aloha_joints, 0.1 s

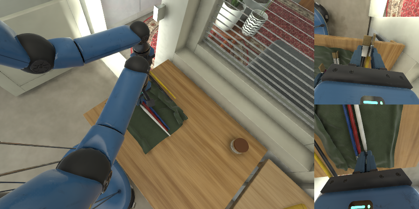R joints -34 22 66 0 -87 -59, 479 54 58, 0 0 -100, -100 -5 0, 8. L joints -5 25 60 0 -77 -85, 610 174 59, 14 -1 -99, 99 0 14, 30. Torso joints 775. Base. Camera 293 -200 679, 35 27 -90, 76 -65 9
[-0.081, 0.439, 1.042, -0.005, -1.340, -1.491, 0.32, -0.595, 0.375, 1.145, 0.000, -1.526, -1.029, 0.09, 0.775, 0.000, 0.000, 0.000]

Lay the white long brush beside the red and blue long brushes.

[-0.081, 0.439, 1.043, -0.004, -1.341, -1.491, 0.22, -0.614, 0.418, 1.065, 0.006, -1.481, -0.983, 0.09, 0.775, 0.000, 0.000, 0.000]
